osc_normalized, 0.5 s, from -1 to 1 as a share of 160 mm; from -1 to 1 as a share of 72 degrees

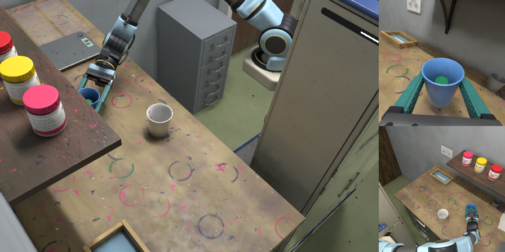R 789 -323 1013, 81 54 -25, 58 -80 14, 62. Camera 1094 429 1837, -46 -46 -76, -76 65 7

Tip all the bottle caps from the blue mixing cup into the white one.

[-0.285, 0.265, 0.022, -0.181, -0.159, 0.156, -0.50]
